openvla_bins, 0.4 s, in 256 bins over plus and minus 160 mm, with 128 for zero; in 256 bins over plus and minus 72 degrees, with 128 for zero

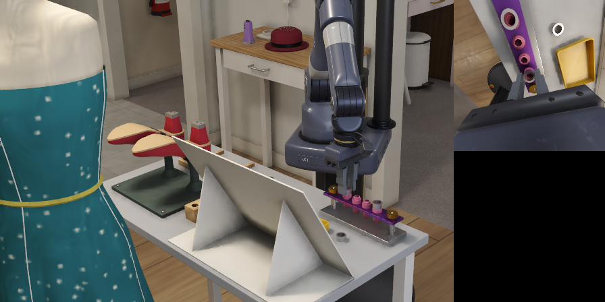R 295 90 1707, 6 92 40, -78 29 -56, 23. Camera 1663, -6 -92 -40

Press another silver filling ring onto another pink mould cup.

128 131 130 128 128 128 0
